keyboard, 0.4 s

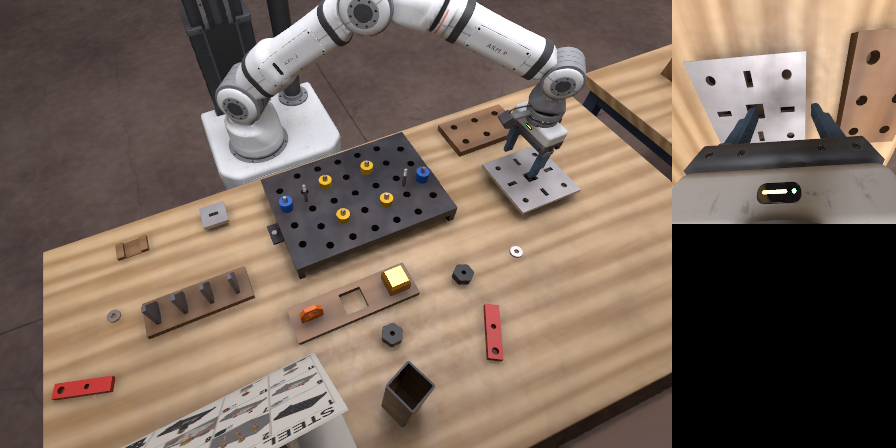R 387 696 628, 0 100 0, -39 0 92, 77. Base. Camera 1522, -4 83 55, 100 5 0

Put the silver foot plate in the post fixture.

> f3
